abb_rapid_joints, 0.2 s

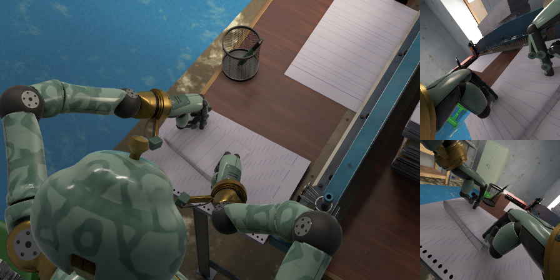R joints 108 1 47 110 24 52 -32, 409 70 42, 13 37 -92, 97 14 19, 0, tips 18 37 67, 15 39 104, 5 36 62. L joints 109 47 38 96 21 0 -82, 480 154 39, 9 -31 -95, -89 40 -22, 0, tips 18 -38 67, 15 -35 102, 5 -37 63. Torso joints 658. Camera -35 -206 1309, 35 23 -91, 54 -84 -1
T_ROB_R: MoveAbsJ [108.1,0.7,46.7,110.1,23.9,51.8,-31.8], vmax, fine, tool0;
T_ROB_R: g_MoveTo 0.0;
T_ROB_R: Set_thumb [18.1,37.0,67.4];
T_ROB_R: Set_index [14.5,39.4,104.4];
T_ROB_R: Set_middle [4.9,36.2,62.3];
T_ROB_L: MoveAbsJ [108.6,47.1,38.0,95.9,21.4,0.4,-82.3], vmax, fine, tool0;
T_ROB_L: g_MoveTo 0.0;
T_ROB_L: Set_thumb [17.8,-37.6,67.5];
T_ROB_L: Set_index [15.4,-35.3,102.0];
T_ROB_L: Set_middle [5.2,-36.9,62.6];
Set_torso [658.4];

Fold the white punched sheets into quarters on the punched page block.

T_ROB_R: MoveAbsJ [108.0,0.6,46.6,110.0,23.8,51.8,-31.8], vmax, fine, tool0;
T_ROB_R: Set_thumb [18.1,37.2,67.4];
T_ROB_R: Set_index [13.7,41.9,105.1];
T_ROB_R: Set_middle [4.9,36.3,62.3];
T_ROB_L: MoveAbsJ [108.4,47.1,38.1,95.8,21.4,0.4,-82.3], vmax, fine, tool0;
T_ROB_L: Set_thumb [17.8,-37.0,67.2];
T_ROB_L: Set_index [15.3,-33.8,101.3];
T_ROB_L: Set_middle [5.1,-37.1,63.1];
